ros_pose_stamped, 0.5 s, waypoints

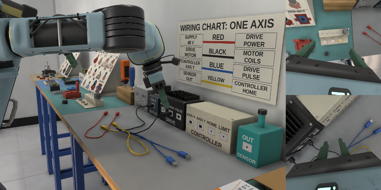R 569 -238 120, 30 -16 -94, -48 -88 0, 34. L 403 384 213, 40 -13 -91, -31 -95 0, 110. Base. Camera 78 -989 350, 46 86 -22, 88 -47 0
right_pose: {position: {x: 0.5688, y: -0.2378, z: 0.1204}, orientation: {x: 0.954, y: -0.244, z: 0.171, w: 0.043}}
right_gripper: {position: 0.0339}
left_pose: {position: {x: 0.4029, y: 0.3843, z: 0.2129}, orientation: {x: 0.964, y: -0.152, z: 0.214, w: 0.032}}
left_gripper: {position: 0.1100}
base: {forward: 0.0000, left: 0.0000, turn_left: 0.000}

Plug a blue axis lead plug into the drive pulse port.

right_pose: {position: {x: 0.5499, y: -0.3048, z: 0.1196}, orientation: {x: 0.893, y: -0.414, z: 0.161, w: 0.076}}
right_gripper: {position: 0.0369}
left_pose: {position: {x: 0.4029, y: 0.3843, z: 0.2129}, orientation: {x: 0.965, y: -0.152, z: 0.214, w: 0.032}}
